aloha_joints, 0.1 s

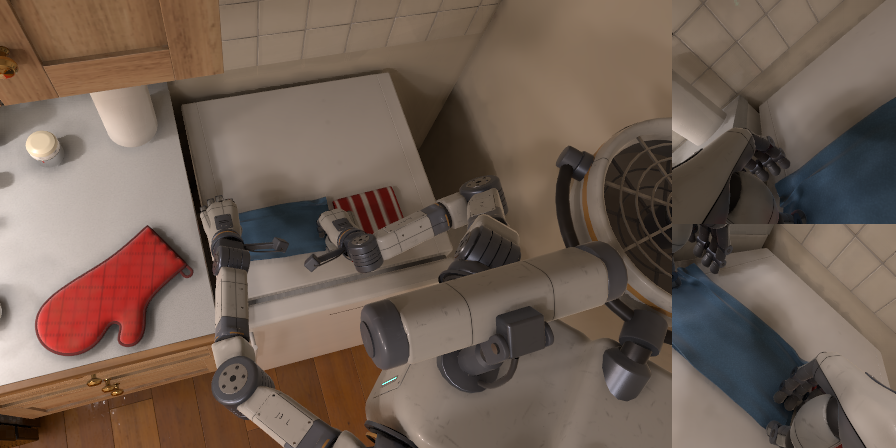R joints 1 51 -48 125 -5 -89 100, 320 -235 15, 2 0 -100, 76 -65 1, 19, tips 15 29 124, 21 64 126, 4 63 125, -13 64 122, -27 66 109. L joints 58 -2 -92 49 46 -22 24, 526 -147 23, 15 -16 -98, -67 71 -22, 48, tips 15 -16 124, 21 -78 125, 4 -79 126, -13 -79 121, -28 -81 109. Torso joints 681. Camera 228 232 1252, 7 -38 -92, -86 -48 14
[1.017, -0.030, -1.598, 0.859, 0.803, -0.377, 0.419, 0.50, 0.015, -0.016, 0.124, 0.021, -0.078, 0.125, 0.004, -0.079, 0.126, -0.013, -0.079, 0.121, -0.028, -0.081, 0.109, 0.022, 0.897, -0.837, 2.188, -0.080, -1.562, 1.739, 0.20, 0.015, 0.029, 0.124, 0.021, 0.064, 0.126, 0.004, 0.063, 0.125, -0.013, 0.064, 0.122, -0.027, 0.066, 0.109, 0.681]

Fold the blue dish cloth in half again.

[1.014, -0.034, -1.601, 0.848, 0.805, -0.369, 0.414, 0.50, 0.016, -0.015, 0.125, 0.021, -0.078, 0.125, 0.004, -0.079, 0.126, -0.013, -0.079, 0.121, -0.027, -0.081, 0.109, 0.020, 0.897, -0.838, 2.177, -0.078, -1.550, 1.740, 0.13, 0.015, 0.033, 0.124, 0.021, 0.058, 0.126, 0.004, 0.058, 0.125, -0.013, 0.059, 0.122, -0.027, 0.061, 0.109, 0.680]
